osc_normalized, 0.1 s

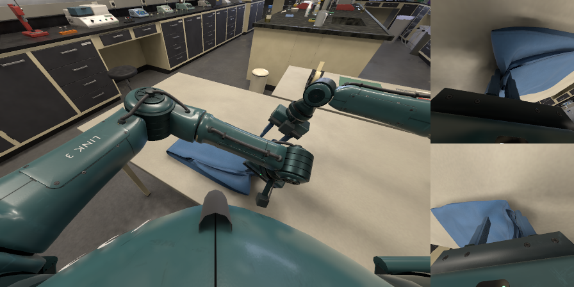R 474 -203 69, 11 30 -95, -48 -82 -32, 54. L 365 -121 27, 46 18 -87, 48 78 41, 11. Base. Head 0 48. Camera 108 0 451, 67 0 -74, 0 -100 0

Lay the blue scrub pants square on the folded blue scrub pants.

[-0.018, 0.010, -0.009, 0.007, 0.019, 0.001, 0.02, 0.000, 0.000, 0.000, 0.000, 0.000, 0.000, 0.90, 0.000, 0.000, 0.000, 0.000, 0.000]
